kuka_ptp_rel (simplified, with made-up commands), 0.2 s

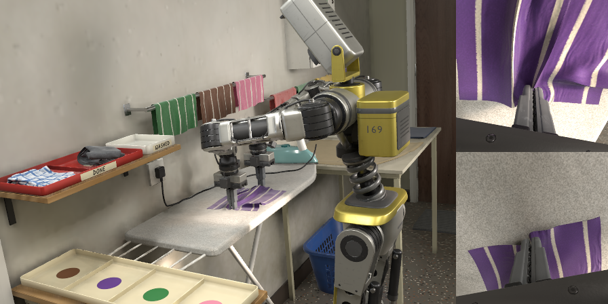R joints 87 36 -110 91 88 -69 -35, 467 -172 911, -1 0 -100, -100 -1 1, 2. L joints 83 15 -108 80 87 -69 -24, 466 41 893, 0 0 -100, -100 0 0, 2. Torso joints 490. Base. Camera -519 1482 1513, 55 -80 -24, -84 -54 -10

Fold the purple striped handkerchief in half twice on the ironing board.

R: GRIP(4.4)
L: GRIP(0.0)
